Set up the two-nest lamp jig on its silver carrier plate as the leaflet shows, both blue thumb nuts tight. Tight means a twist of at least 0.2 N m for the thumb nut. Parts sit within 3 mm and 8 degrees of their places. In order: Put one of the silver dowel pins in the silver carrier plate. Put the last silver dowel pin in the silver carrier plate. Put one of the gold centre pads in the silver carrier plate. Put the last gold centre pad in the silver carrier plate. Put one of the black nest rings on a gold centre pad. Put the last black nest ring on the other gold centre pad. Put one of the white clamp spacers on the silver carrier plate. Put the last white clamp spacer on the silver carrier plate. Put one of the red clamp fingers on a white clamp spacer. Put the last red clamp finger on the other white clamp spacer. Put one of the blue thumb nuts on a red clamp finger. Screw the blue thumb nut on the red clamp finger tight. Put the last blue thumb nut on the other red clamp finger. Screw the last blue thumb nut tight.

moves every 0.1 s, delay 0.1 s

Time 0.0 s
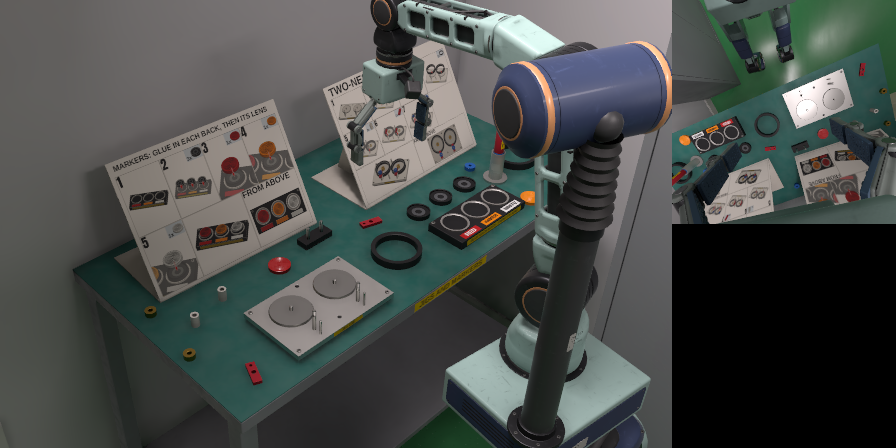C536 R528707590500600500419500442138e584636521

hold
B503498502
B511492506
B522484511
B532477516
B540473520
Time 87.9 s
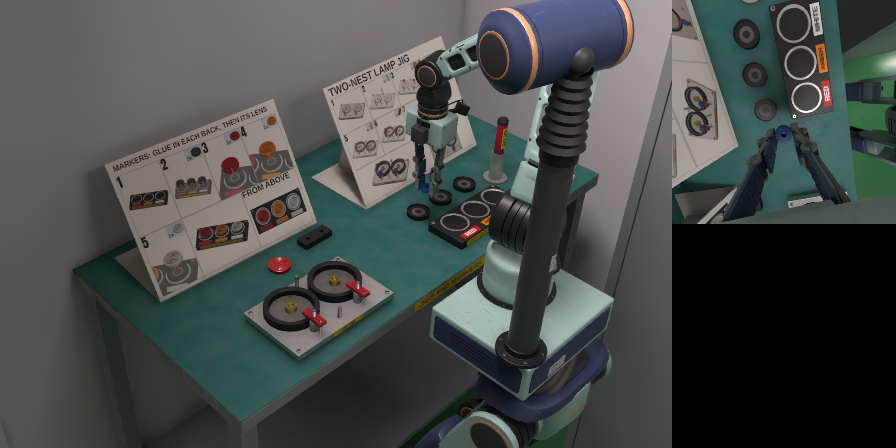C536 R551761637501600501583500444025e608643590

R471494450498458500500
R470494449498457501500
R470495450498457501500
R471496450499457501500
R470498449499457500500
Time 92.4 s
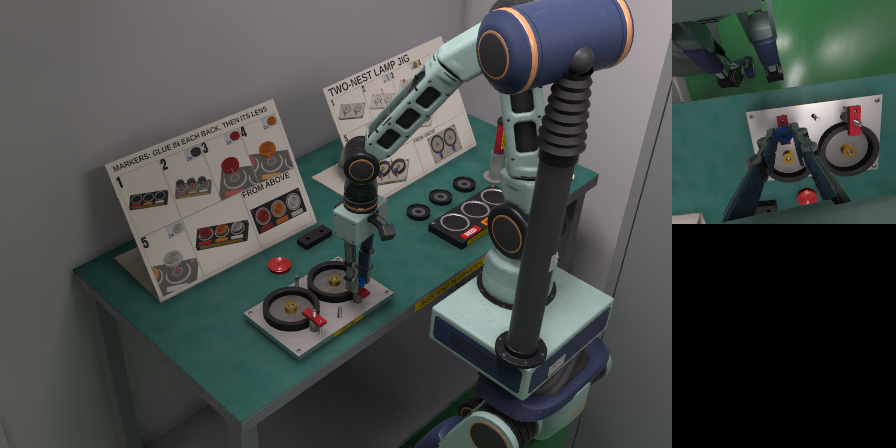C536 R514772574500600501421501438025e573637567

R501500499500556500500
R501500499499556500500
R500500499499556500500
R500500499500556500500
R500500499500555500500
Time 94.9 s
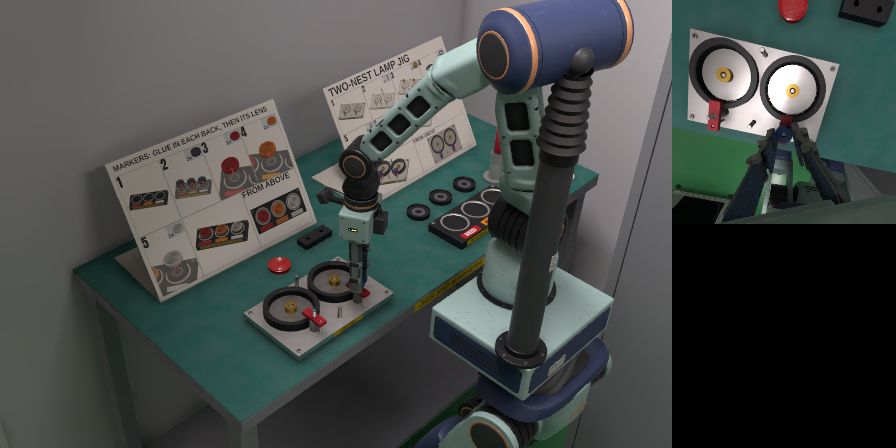C536 R514772574500600500534501594025e569637549

hold
hold
R500500499499500500512
hold
hold
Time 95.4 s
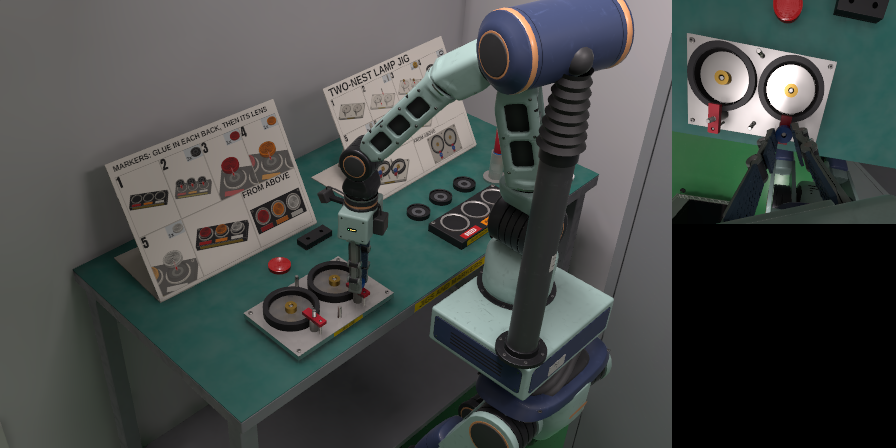C536 R514772574500600499536501593032e569638549

hold
R500500500500497500500
R500500500500477500500
R500499501500455500500
R500499502500445500500
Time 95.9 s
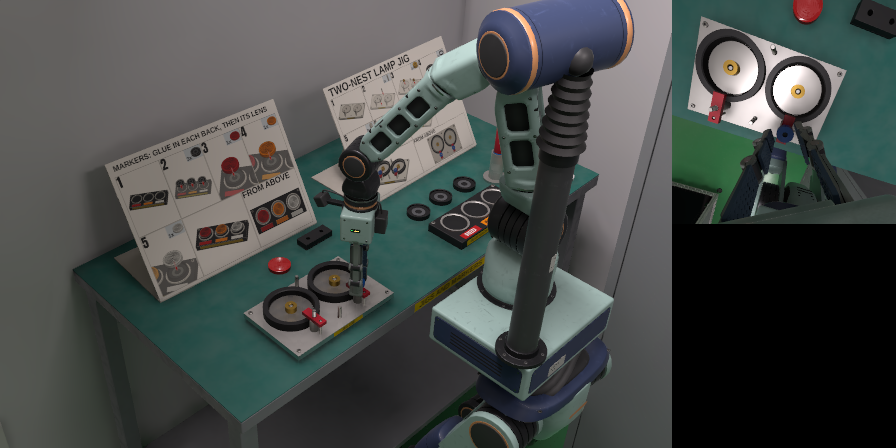C536 R514772574500600499503501600037e569637550

R499499501500442500500
R499500500500441501500
R500500500500442501500
R501500500500442500500
R501500499500443500500
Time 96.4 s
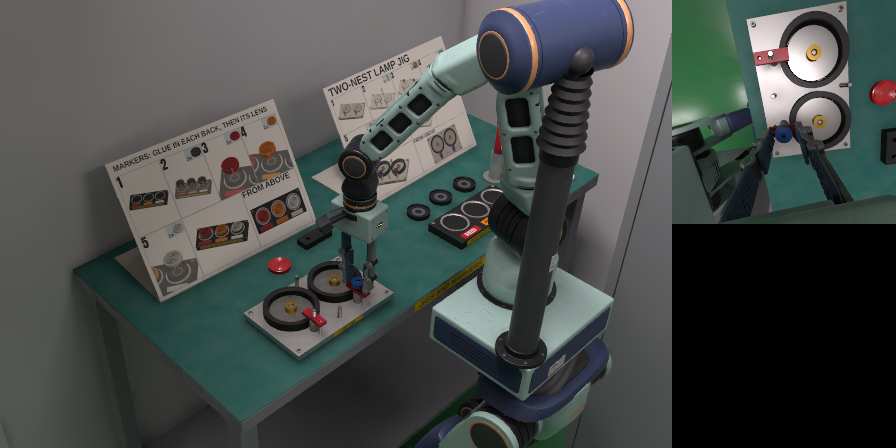C536 R514772574501600500412501547037e570637553

R500500500500442500500
R500500500500442500500
R500500500500442500500
R501500500500443500500
R500500500500442500500
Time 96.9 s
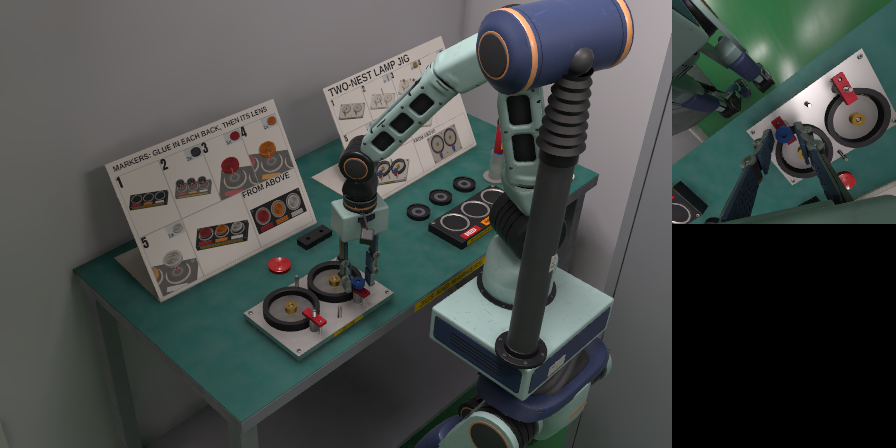C536 R514772574500600501418501442037e571637555

R500500501500442500500
R500500501500442500500
R500500500500442500500
R500500500500443500500
R500500500500443500500
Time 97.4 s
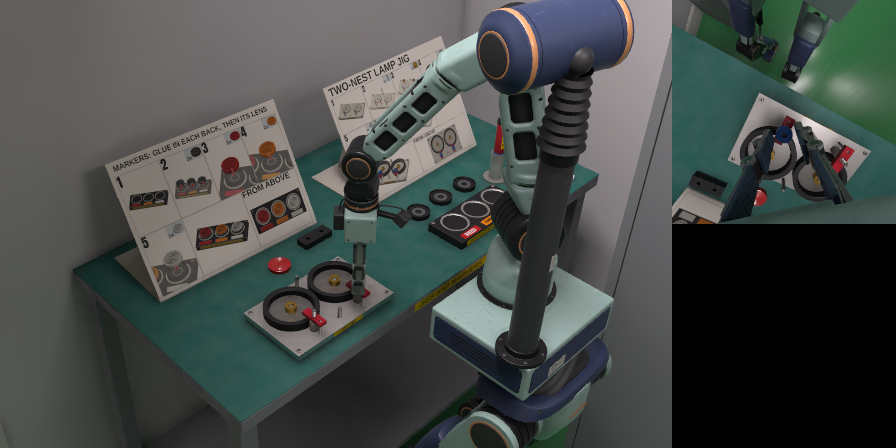C536 R514772574500600501514501401037e572637557

R500500500500441500500
R500500500500441500500
R500500501500442500500
R500500501500442500500
R499500500500441500500e499500498
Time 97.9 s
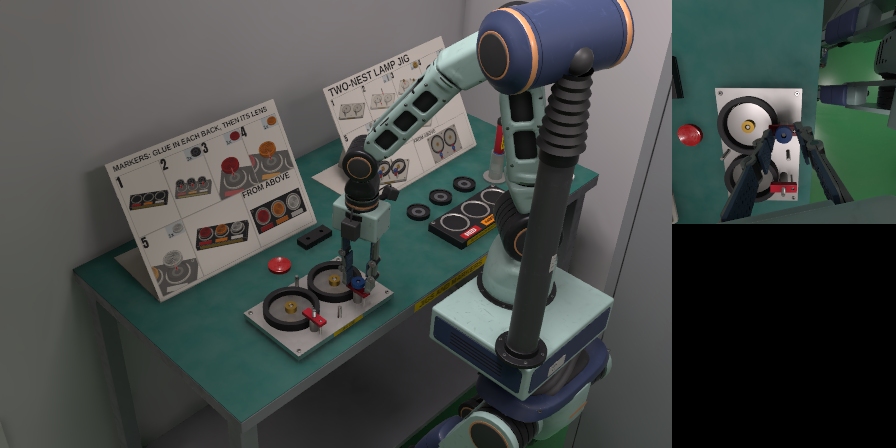C536 R514772574499600500595501469037e572637558

R499500500500442500500
R500500499500442500500
R500500500500442500500
R500500500500441500500
R500500500500445500500
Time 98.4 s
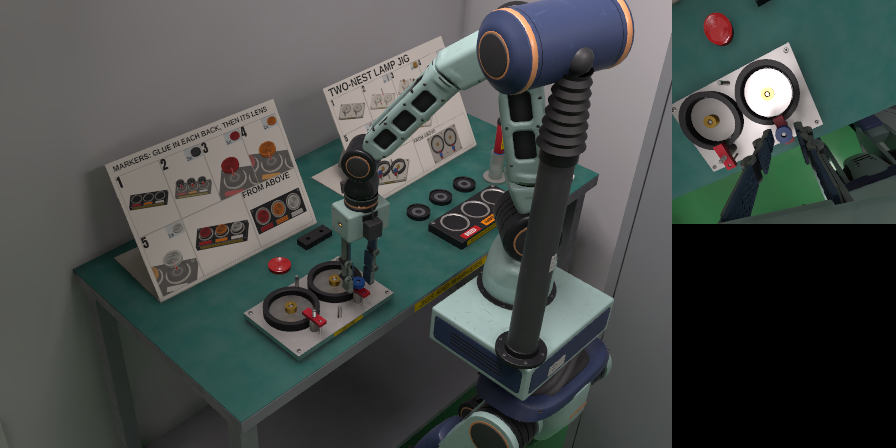C536 R514772574500600499570501571037e571637558

R500500500499462500500
R500500500499481500500
R500500500500491500500e502500507
R500500500500493500500e503500512
R500500502500494500500e503499512
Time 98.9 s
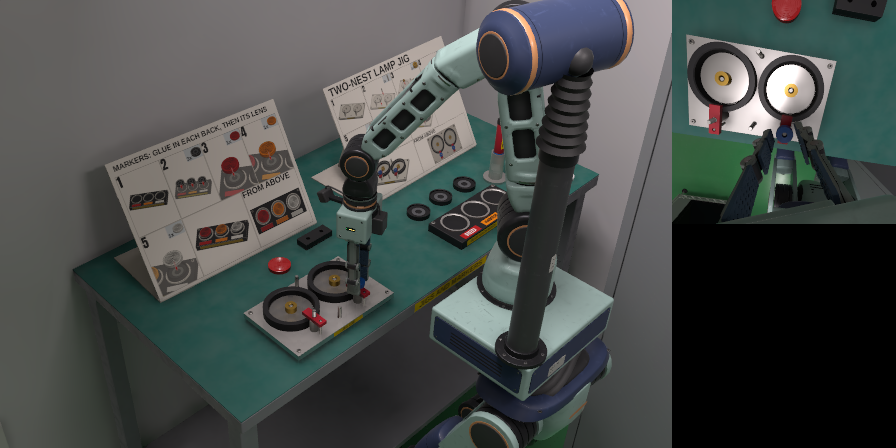C536 R514772574500600499535501594037e572637561

R500500501500494500500e503500511
R500500500500494500500e503500512
R501500500500493500500e503500512
R500500500500493500500e503501512
R500500499500494500500e503501512
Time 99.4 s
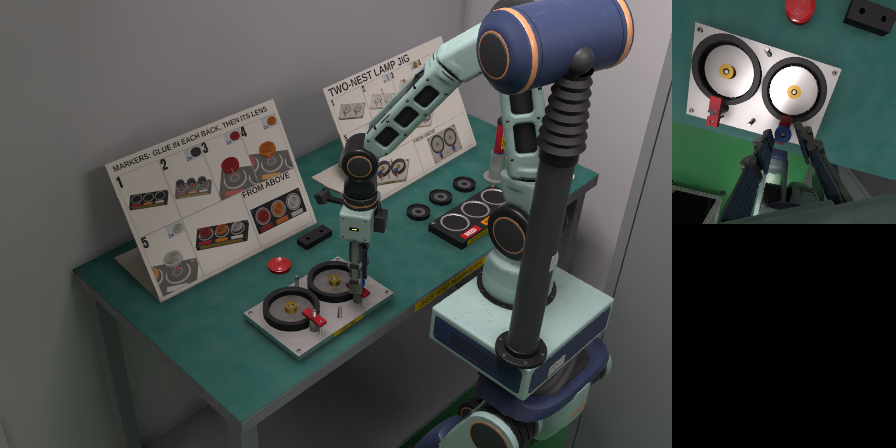C536 R514772574500600499523501597037e573637568

R500500499500494500500e502501512
R500500500500493500500e502501513
R500500500500493500500e502502513
R500500500500493500500
R499500500500493500500e502502512
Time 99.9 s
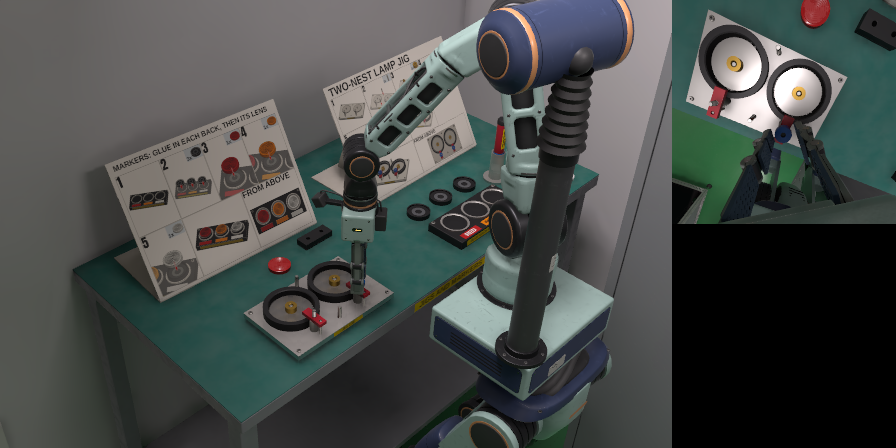C536 R514772574501600499511501599037e574638574

R499500500500494500500e502503515
R500500501499494500477e503503514
R500500500500495500500
hold
hold
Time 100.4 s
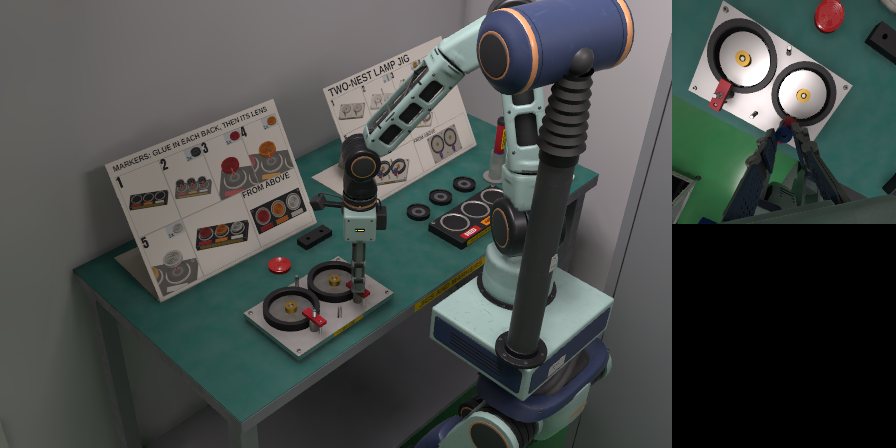C536 R514772574501600499501501600026e575639579

R500500501500501500500
R500500501500518500500e501499499
R500500501500541500500
R500501501500555500500
R500501501500559500500
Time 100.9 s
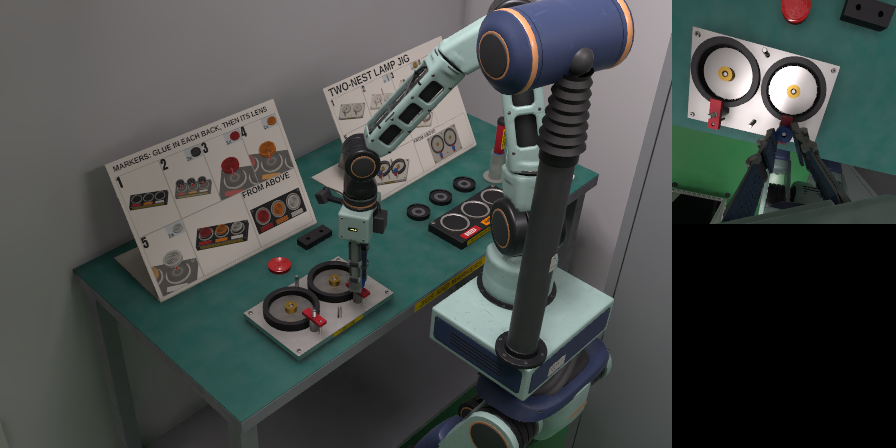C536 R514772574500600499551501586026e575638575

R500501501500558500500
R501501501501558500500
R501501501501559500500
R500501501500560500500
R500501501500560500500
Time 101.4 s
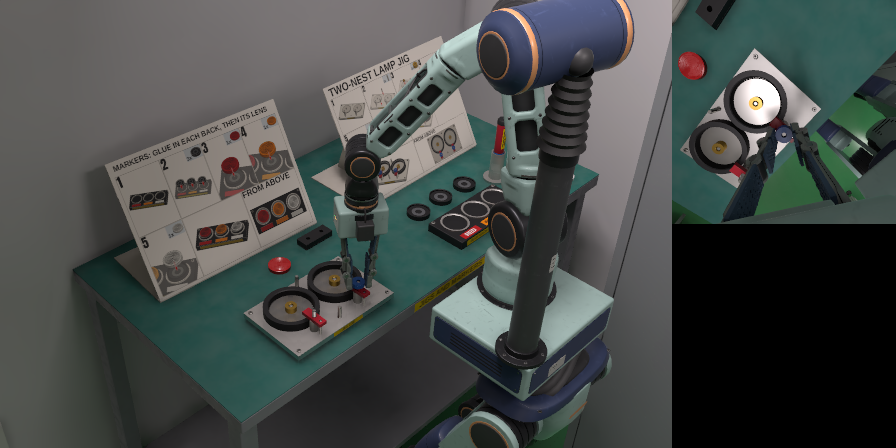C536 R514772574499600499600501493026e574637569

R500501501501558500500
R500501501501558500500
R500501501500559500500
R500501501500560500500
R500501501500559500500
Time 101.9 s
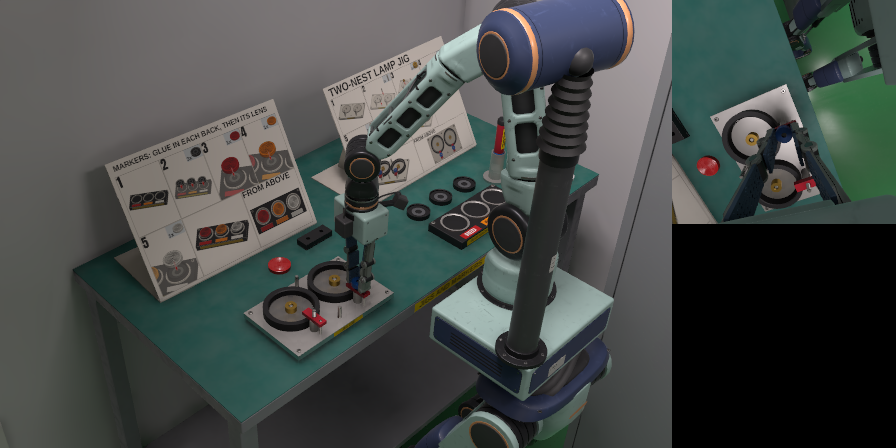C536 R514772574499600500539500408026e574637566

R500500501500558500500
R500500501501559500500
R500500501500560500500
R500500501500559500500
R500500501501558500500
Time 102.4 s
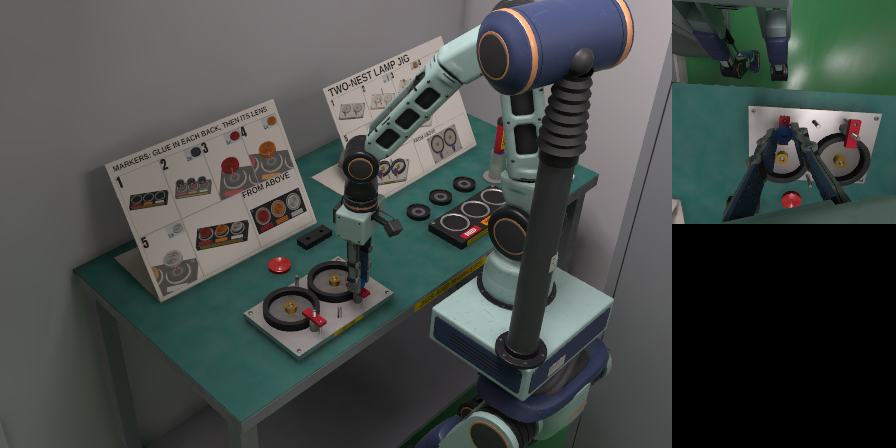C536 R514772574500600500435501424026e573637565

R500500501500558500500
R500500501500559500500
R500500501500559500500
R500500501500558500500
R500500501500558500500
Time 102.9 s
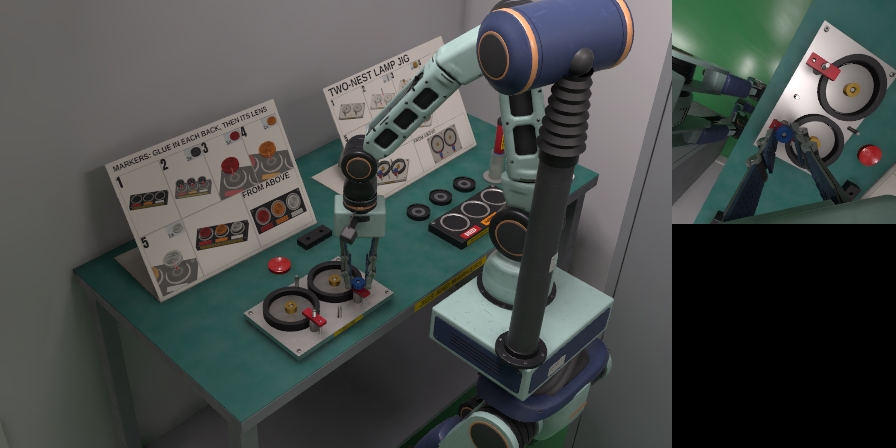C536 R514772574501600500403501524026e572637564

R500500501500558500500
R500500501500559500500
R500500501500559499500
R500500501500557499500
R500500501500543500500
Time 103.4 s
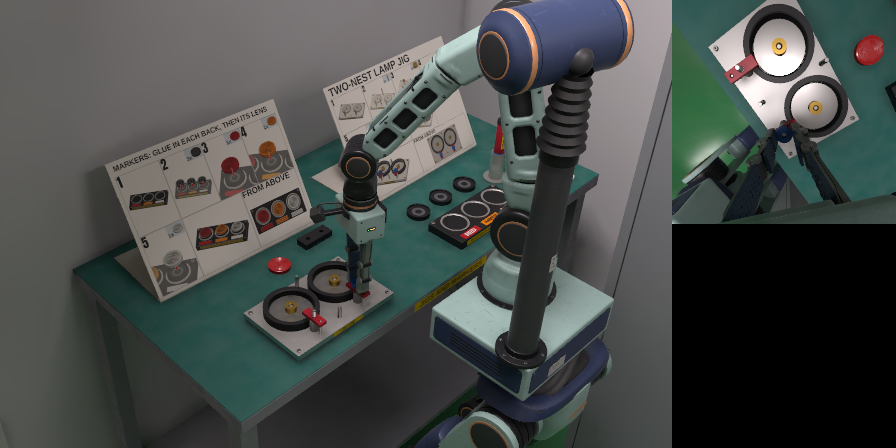C536 R514772574500600499477501597026e572637563

R500500501500522500500
R500500501500511500500
R500500501500507500500
R500500501500507500500
R500501501500507500500
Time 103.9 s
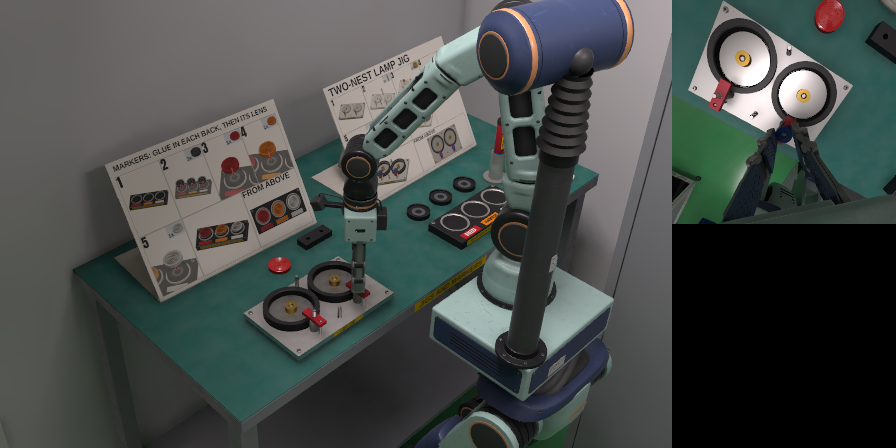C536 R514772574500600499505501600026e572637563

R500501501500507500500e498500494
R500501500500506500500e496500490
R500501500500506500500e496500489
R500501500500507500500e496501488
R501501500500507499500e496501488
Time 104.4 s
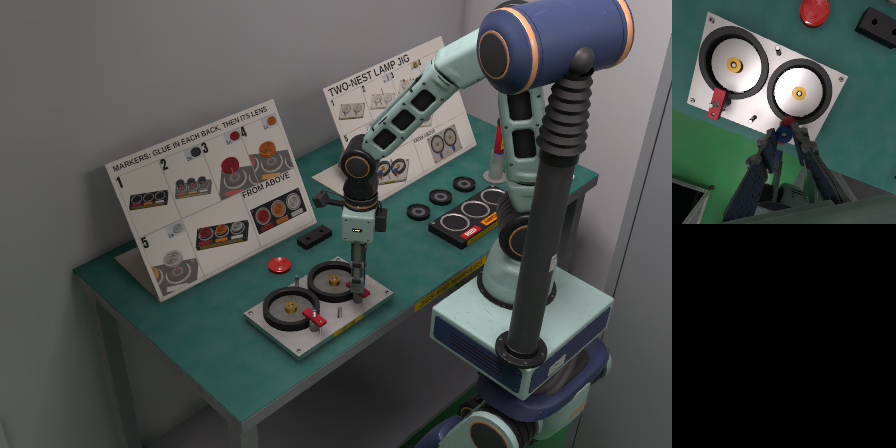C536 R514772574500600499518501598026e571637558

R500501500500507500500e496501488
R501501500499507500500e495501487
R501501500499506500500e495502487
R501501500500506499500e495502487
R501501500500507499500e495502487
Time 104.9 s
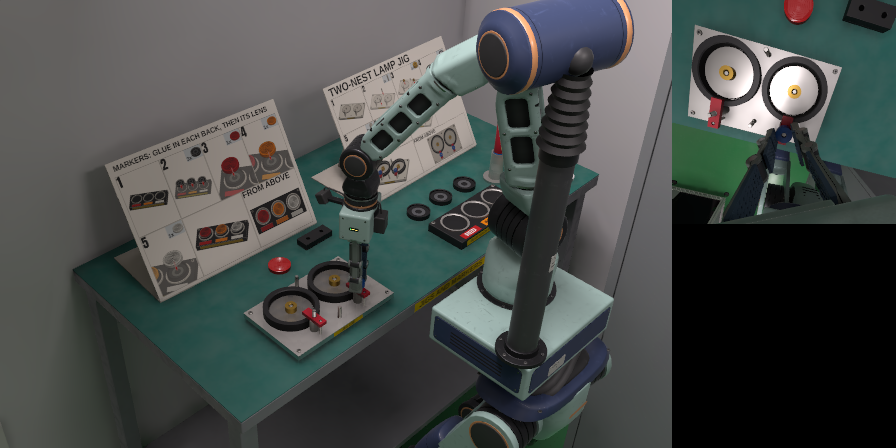C536 R514772574500600499531501595026e569637551

R500501500500506500500
hold
hold
R500501500500500500511
hold
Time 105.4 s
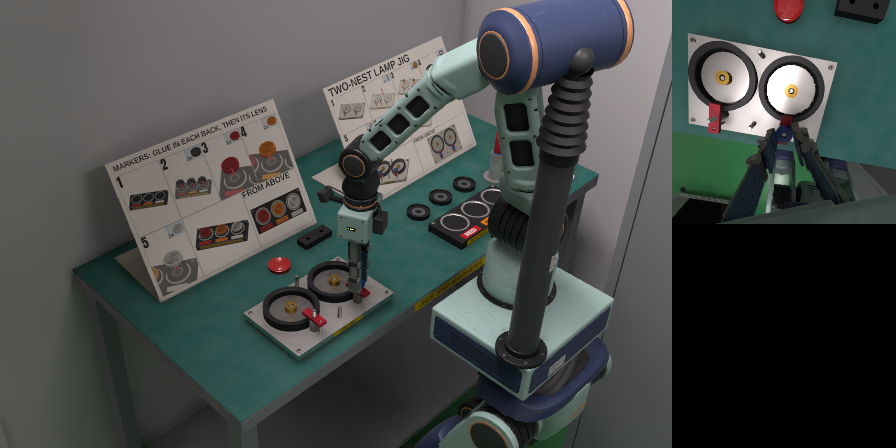C536 R514772574500600499536501593027e569637550

hold
hold
R500500499500497500500
R500500499500478500500
R500500500500455500500
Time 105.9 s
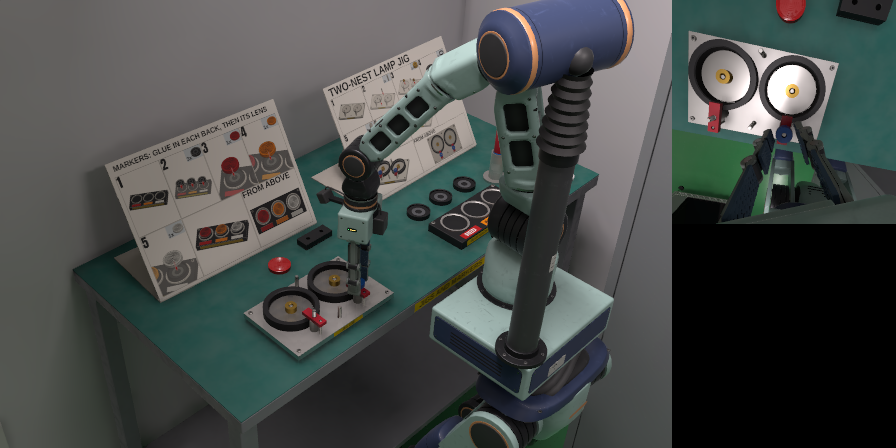C536 R514772574500600499523501597037e569637550

R500500501500444500500
R500500500500442500500
R500500499500442501500
R500500500500441501500
R500500500500443500500
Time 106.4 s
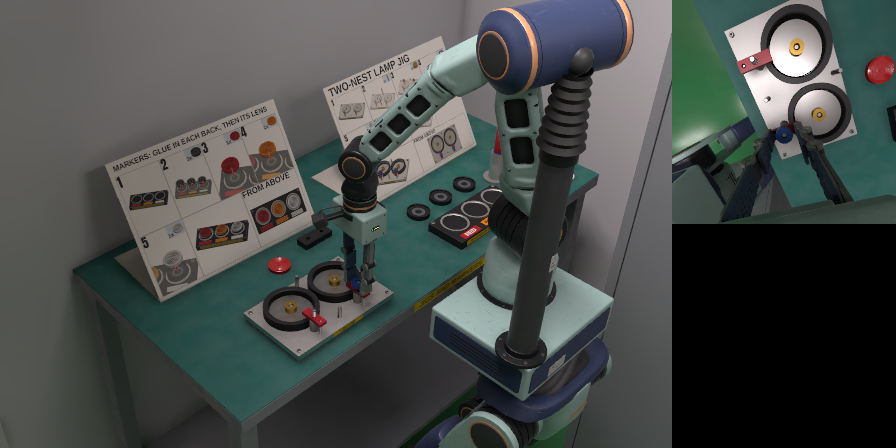C536 R514772574500600500424500565037e569637553

R500500500500443500500
R500500500500442500500
R501500500500442500500
R500499500500442500500
R500499500500443500500
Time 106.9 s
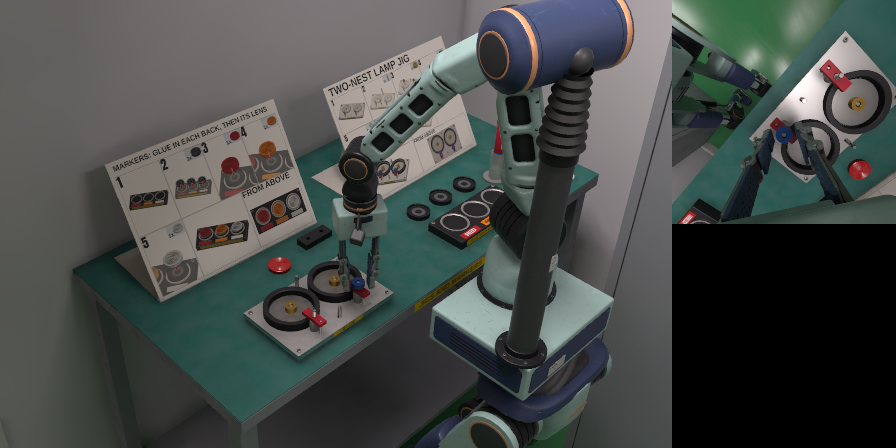C536 R514772574501600501408501462037e570637555

R500500500500442500500
R500501500500442500500
R500500500500442500500
R500500500500442500500
R500500500500443500500
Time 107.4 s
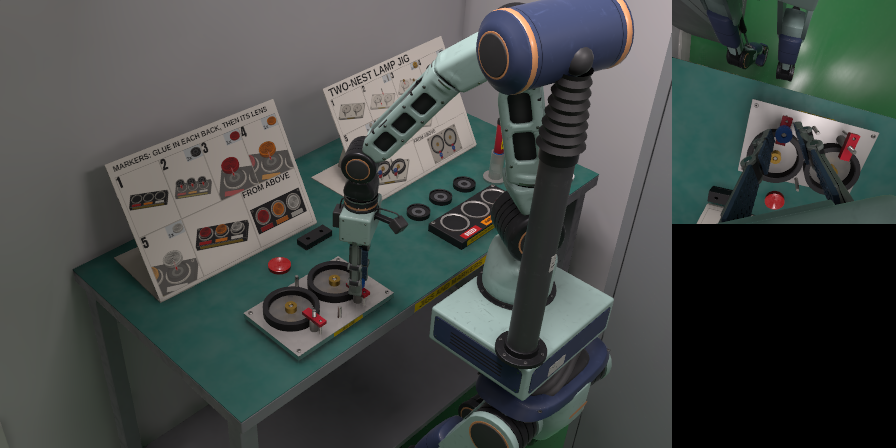C536 R514772574500600501492501400037e571637557

R500500501500441500500
R500500501500441500500
R500500500500442500500e500500498
R500500500500443500500
R500500499500441500500
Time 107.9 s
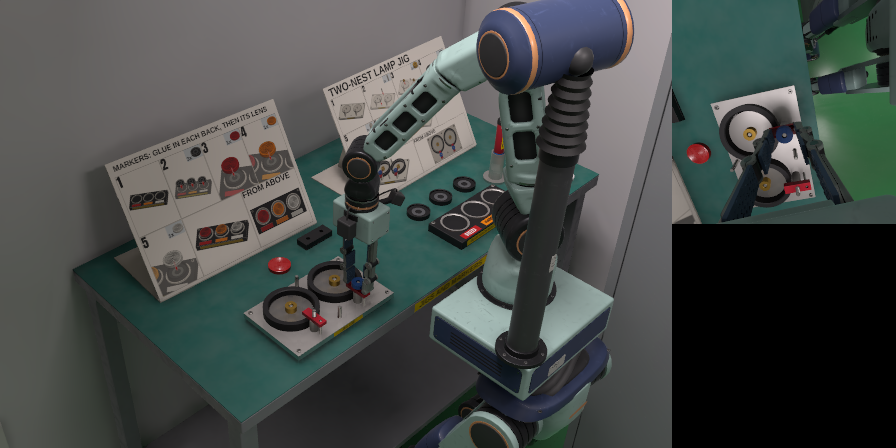C536 R514772574499600500586501449037e571637557

R500500501500442500500
R500500501500442500500
R499500500500442500500
R499500500500442500500
R500500500500442501500
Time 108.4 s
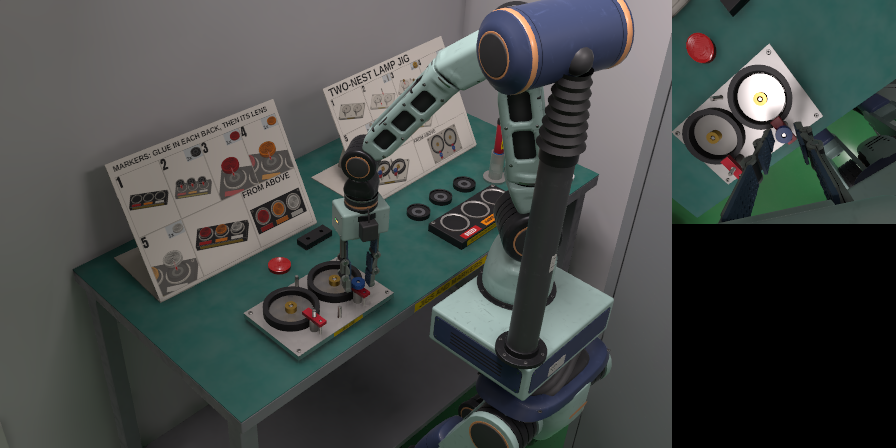C536 R514772574500600499585501553037e571637558

R500500500500444501500
R500500500500462500500
R500500500500481500500
R500500500500491500500e501500506
R500500500500494500500e502500511
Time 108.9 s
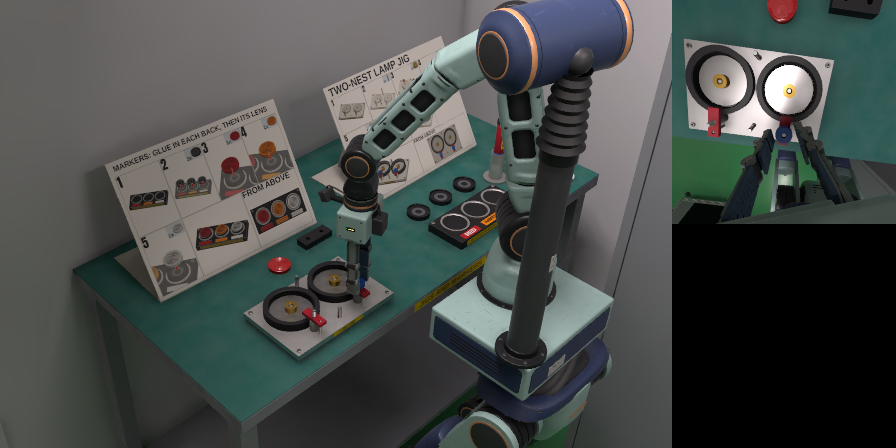C536 R514772574500600499538501593037e571637560

R500500501500494500500e502500512
R500500500500493500500e502501512
R500500500500493500500e502501512
R500500500500494500500e502501512
R500500500500494500500e502501512
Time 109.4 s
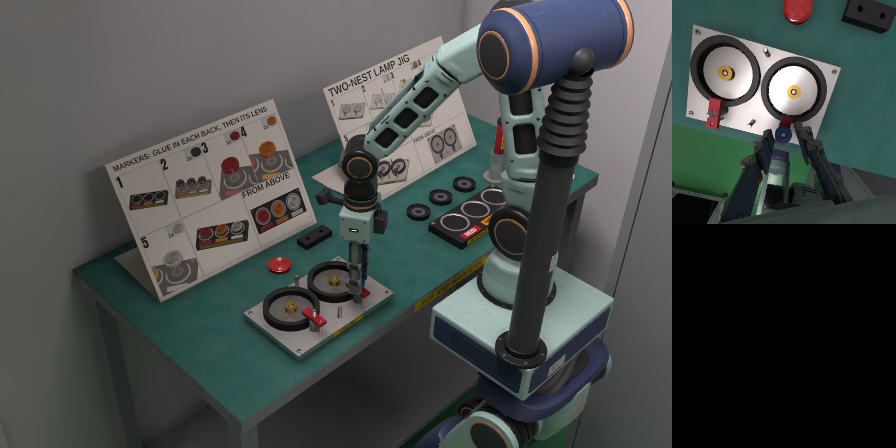C536 R514772574500600499526501597037e573637567

R500500500500493500500e502501512
R500500500500493500500e502502512
R500500500500493500500e502502513
R500500500500493500500
R500500500499494500500e502502512
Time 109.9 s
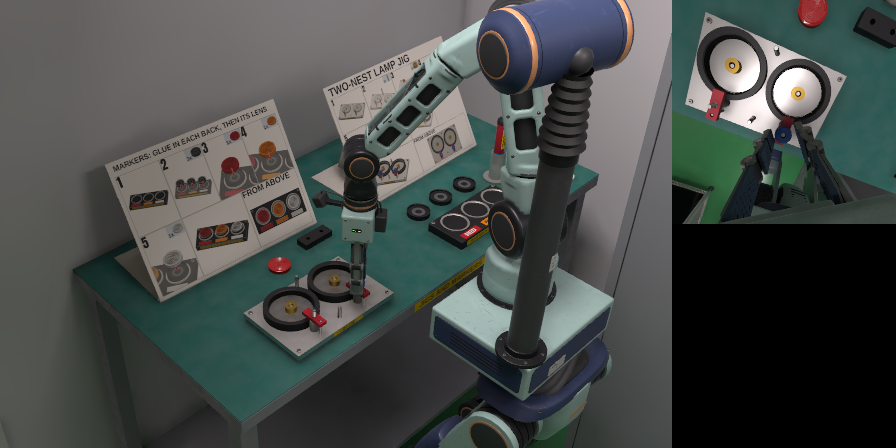C536 R514772574500600499513501599037e574638572

R500500500500494500500e503503515
R500500501500493500500
R500500499500493500478e502503512
R500500499500496500500
hold
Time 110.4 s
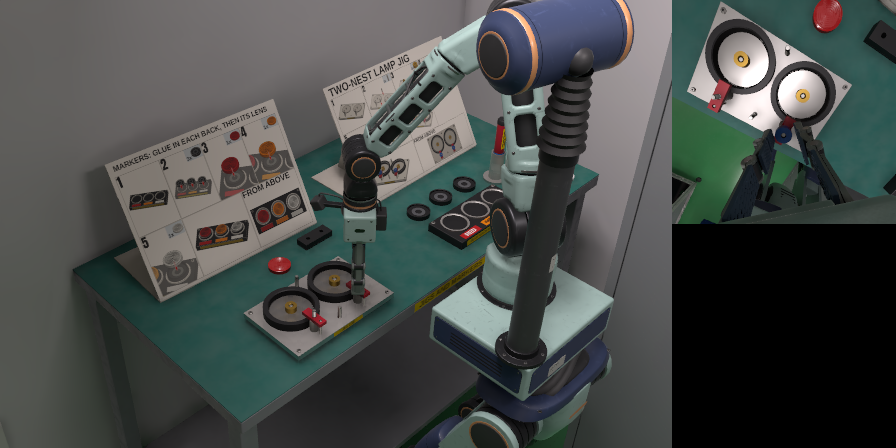C536 R514772574500600499502501600028e575639579

hold
hold
hold
R500500501500501500500
R500500501500520500500e499499498
R500500501500543500500
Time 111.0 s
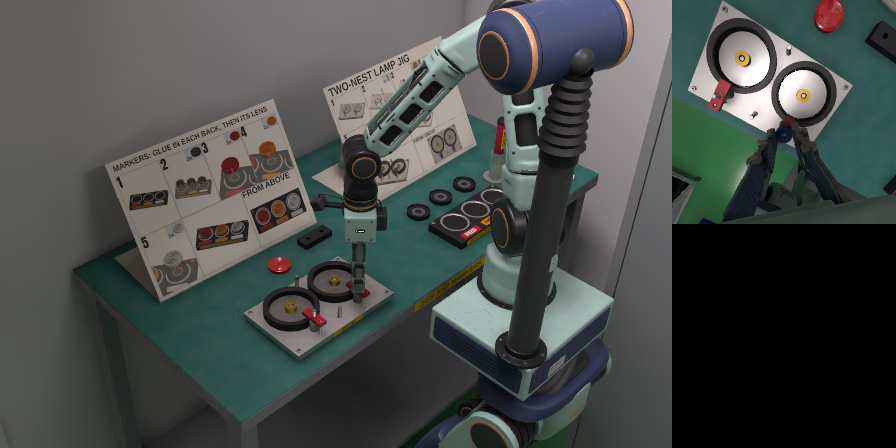C536 R514772574500600499506501600025e575639579

R500500501500555500500
R500500501500559500500
R500500501500559500500
R500500501500558500500
R500500501500558500500
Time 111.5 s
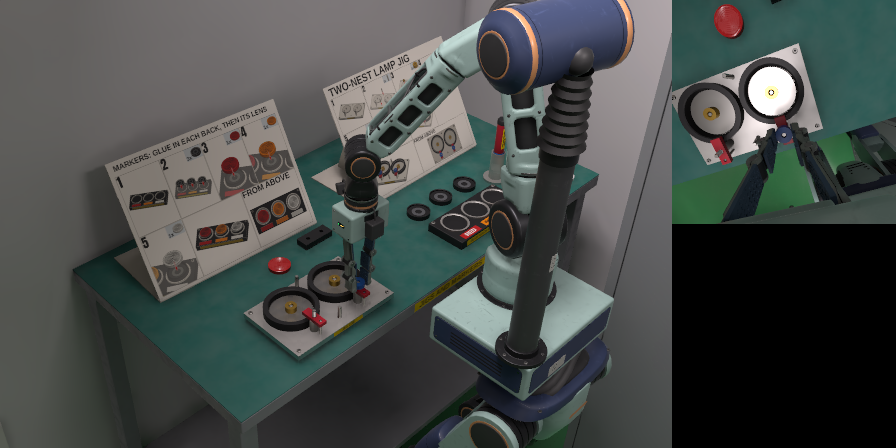C536 R514772574499600499589501545025e574637571

R500500501500558500500
R500500501500560500500
R500500501500559500500
R500500501500559500500
R500500501500558500500
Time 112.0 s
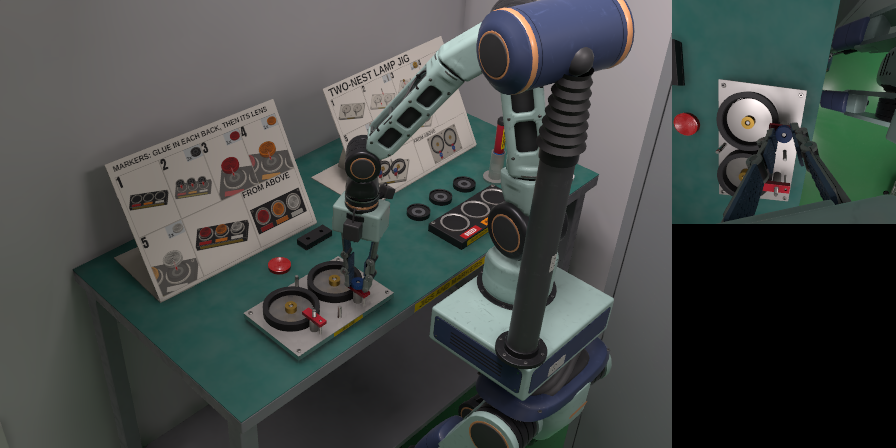C536 R514772574499600500580501441025e574637567

R500500501500559500500
R500500501500558500500
R500500501500558500500
R500500501500559500500
R500500501500558500500
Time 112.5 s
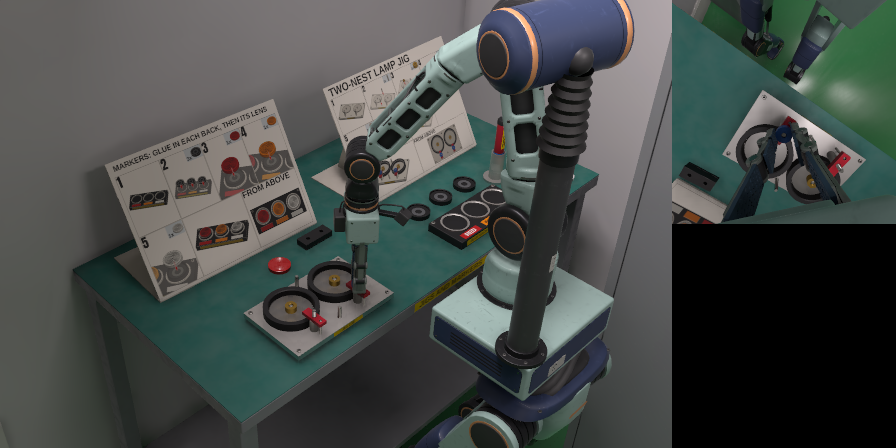C536 R514772574499600501483500401025e573637565

R500500501500559500500
R500500501500559500500
R500500501500558500500
R500500501500558500500
R500500501500558500500
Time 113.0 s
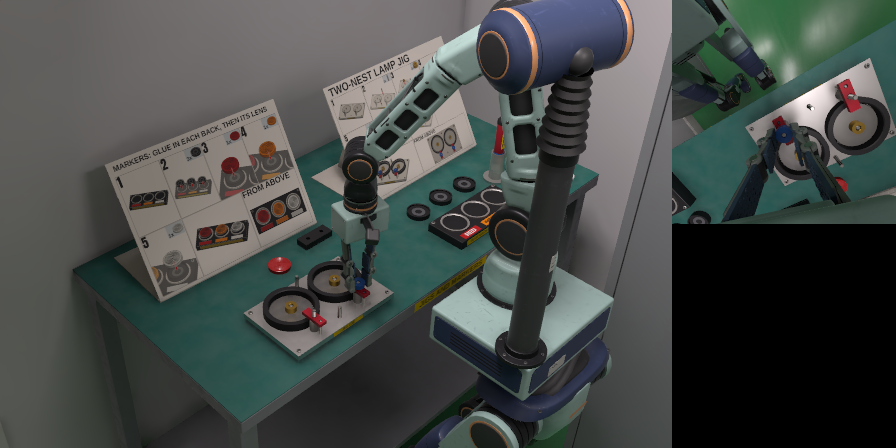C536 R514772574500600501404501471025e572637564

R500500501500559500500
R500500501500559500500
R500500501500559500500
R500500501500559500500
R500500501500559500500
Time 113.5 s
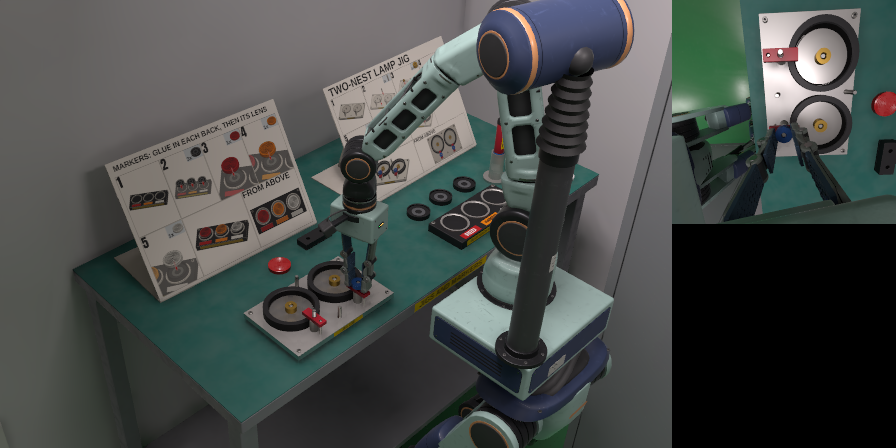C536 R514772574501600499432501573025e571637564

R500500501500556500500
R500500501500541500500
R500500501500521500500
R500500501500510500500
R500500501500507500500
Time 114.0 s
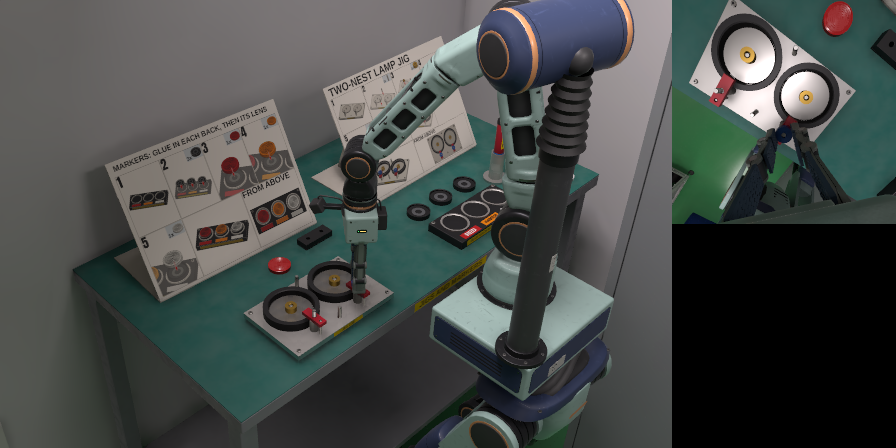C536 R514772574500600499498501600025e571637563

R500500501500507500500
R500501501500507500500
R500501500500507500500e498500493
R500501500500507500500e497501488
R500501500500507500500e497501487
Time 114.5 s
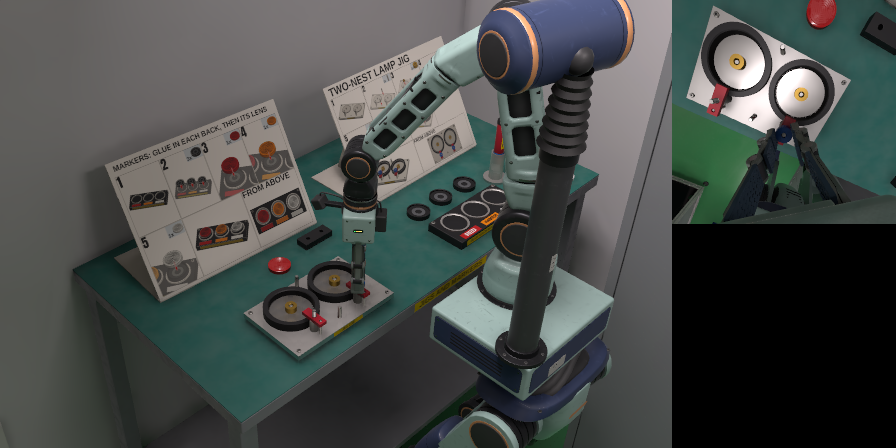C536 R514772574500600499512501599025e571637560

R500501500500507500500e496501488
R500501500500507500500e495501487
R500501500499507500500e495501487
R501501500499507500500e495501487
R501501500500507500500e495502487
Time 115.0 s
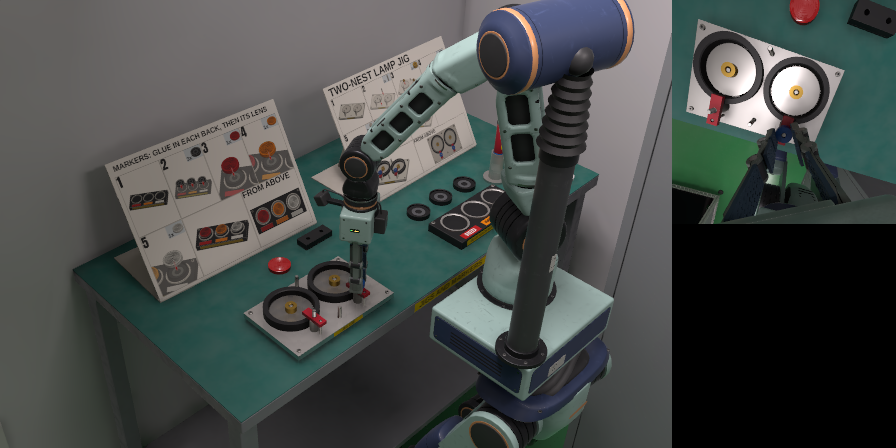C536 R514772574500600499526501597025e569637553

R501501500500507499500e495502486
R500501500500506499500e496503488
hold
R500501500500501500500
hold
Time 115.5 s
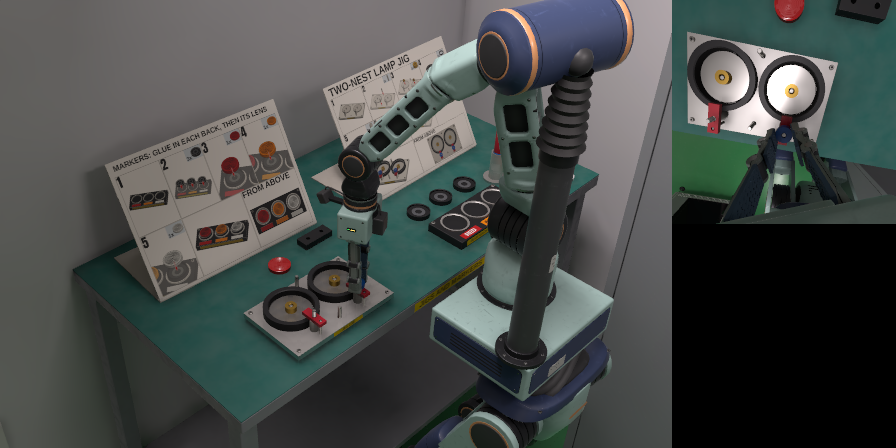C536 R514772574500600499536501593025e568638549

hold
R500501500500500500512
hold
hold
hold
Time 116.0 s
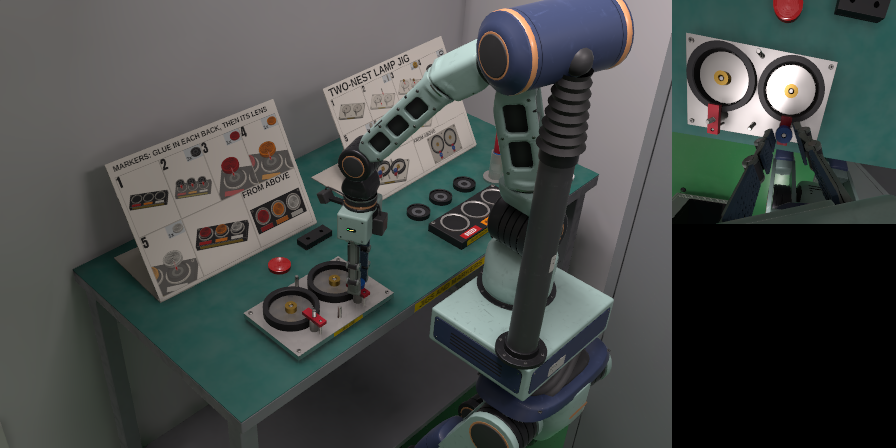C536 R514772574500600499536501593037e568638549

R500500500500494500500
R500500500500473500500
R500500499500452500500
R500500500500444500500
R500500500500442501500
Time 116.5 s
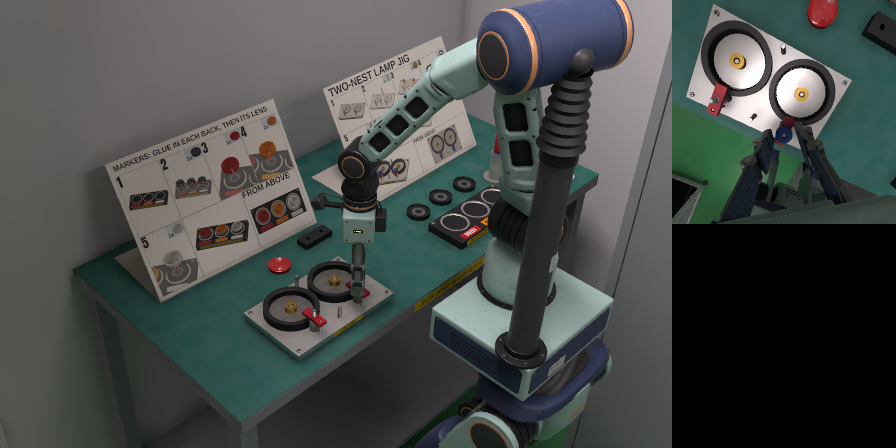C536 R514772574501600499487501599037e568638551

R500500500500442501500
R500499500500441500500
R500500500500441500500
R500500499500443500500
R501500500500442500500
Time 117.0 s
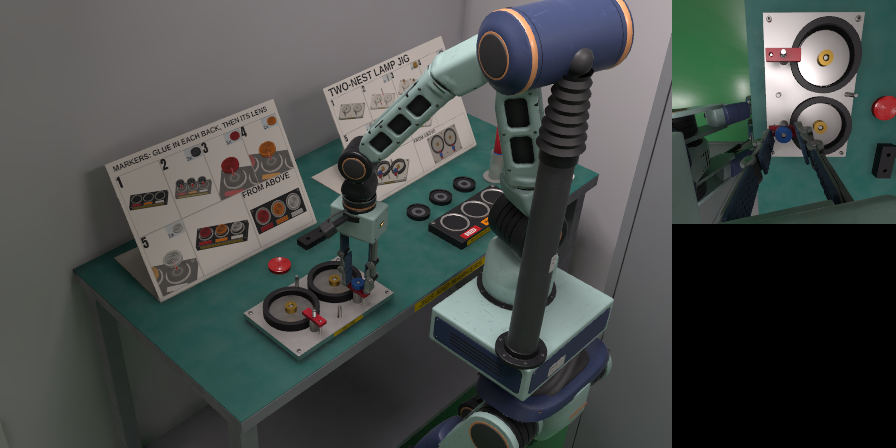C536 R514772574501600500405501533037e570637554

R500500500500442500500
R500500500500443500500
R500500500500443500500
R500500500500442500500
R500500501500442500500
